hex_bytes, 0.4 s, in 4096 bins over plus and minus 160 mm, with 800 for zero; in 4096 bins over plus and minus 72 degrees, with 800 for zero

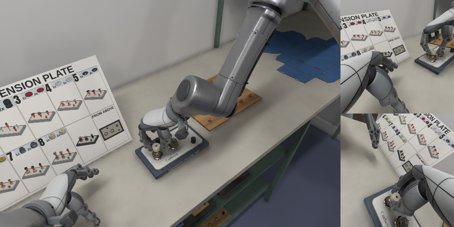R -62 525 427, 0 100 0, -93 0 36, 17, tips 16 33 134, 26 65 136, 7 68 135, -11 46 60. L -207 523 276, 38 89 26, 31 15 -94, 104, tips 9 10 133, 25 -112 135, 6 -113 135, -11 -113 131. Base. Camera 601, -3 68 73, 100 4 0

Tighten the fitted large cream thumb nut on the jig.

7FD7FE7F380380AA78F90800800800800800800800800800800800800800800800800800800000800800800800800800800800800800800800800800800
